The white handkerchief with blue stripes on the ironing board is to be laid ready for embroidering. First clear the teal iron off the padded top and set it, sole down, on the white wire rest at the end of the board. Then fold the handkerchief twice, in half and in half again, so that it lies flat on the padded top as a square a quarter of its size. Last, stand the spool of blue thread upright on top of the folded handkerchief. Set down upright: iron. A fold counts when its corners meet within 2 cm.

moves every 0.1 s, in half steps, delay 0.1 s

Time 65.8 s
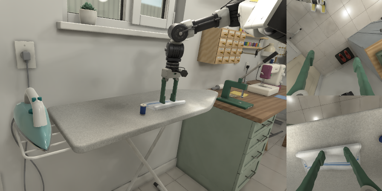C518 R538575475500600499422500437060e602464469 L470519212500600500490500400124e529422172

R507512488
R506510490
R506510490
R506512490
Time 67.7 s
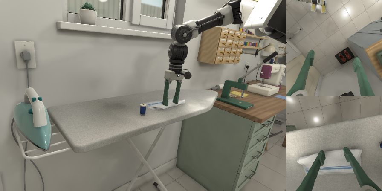C518 R542575472500600500422500437060e604460468 L470519212500600500490500400124e529422172

R542478547500500500481
R547490558
R547500562500500500486
R542504559
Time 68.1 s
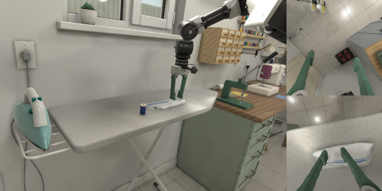C518 R550571480500600500422500437041e608451465 L470519212500600500491500400124e529422171

R535508551500502500496
R524512530
R513516510503500499500
R505518499
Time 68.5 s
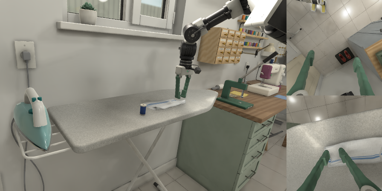C518 R558574491500600499422499438030e610449464 L470519212500600500490500400124e529422171

R506520494
R506518494500500500500
R506516494
R507516492
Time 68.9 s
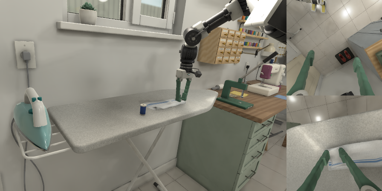C518 R559577490500600500422500438030e610451465 L470519212500600500490500400124e529422172

R507518492
R503514495
R502510497
hold
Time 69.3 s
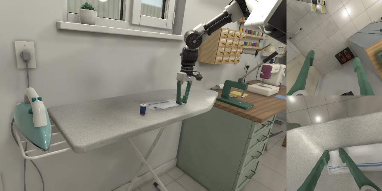C518 R560581488500600500422500438030e610452465 L470519212500600500490500400124e529422172

hold
R500502500
hold
R500500500
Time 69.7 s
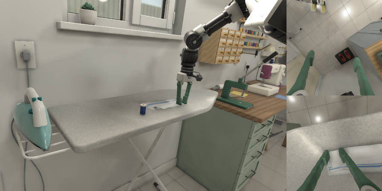C518 R560581488500600500422500438030e610452465 L470519212500600500490500400124e529422172

hold
R500494500
R500484500
R491472492
R475464479
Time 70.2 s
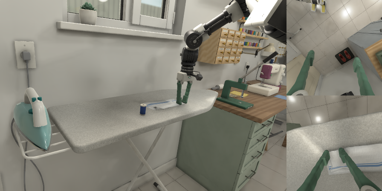C518 R560580488500600500422500438030e610451465 L470519212500600500490500400124e529422172

R455470462500500500497
R438482452
R425494447498500499493
R420500446
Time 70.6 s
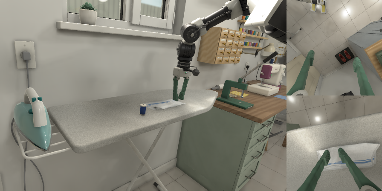C518 R551574481500600501422500438027e608451465 L470519212500600500491500400124e529422172

R421504445500500500496
R425504447
R437502457
R466502478
